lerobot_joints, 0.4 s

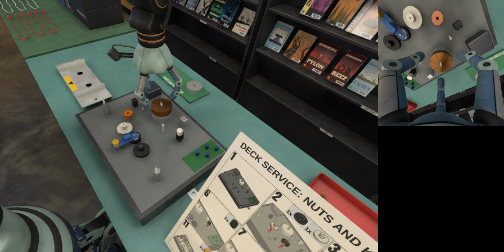R joints -11 3 111 -3 55 -5, 387 76 931, -1 0 -100, 95 31 -1, 74, tips 0 -45 147, 39 22 147, -39 22 147. Torso joints 155. Base. Camera 138 -286 1295, 49 45 -75, 72 -69 6
{"j1.pos": -11.4, "j2.pos": 3.4, "j3.pos": 111.3, "j4.pos": -2.9, "j5.pos": 54.5, "j6.pos": -4.9, "grip.pos": 52, "thumb_x.pos": 0.0, "thumb_y.pos": -45.1, "thumb_z.pos": 146.8, "index_x.pos": 39.0, "index_y.pos": 22.4, "index_z.pos": 146.9, "middle_x.pos": -38.9, "middle_y.pos": 22.4, "middle_z.pos": 146.6, "t1.pos": 155.0, "forward.pos": 0.0, "left.pos": 0.0, "turn_left.pos": 0.0}

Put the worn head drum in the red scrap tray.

{"j1.pos": -9.7, "j2.pos": 5.1, "j3.pos": 110.4, "j4.pos": -2.3, "j5.pos": 53.5, "j6.pos": 6.2, "grip.pos": 52, "thumb_x.pos": 0.0, "thumb_y.pos": -45.1, "thumb_z.pos": 146.9, "index_x.pos": 39.4, "index_y.pos": 22.5, "index_z.pos": 146.9, "middle_x.pos": -39.2, "middle_y.pos": 22.6, "middle_z.pos": 146.7, "t1.pos": 155.0, "forward.pos": -0.1, "left.pos": -0.1, "turn_left.pos": 0.0}
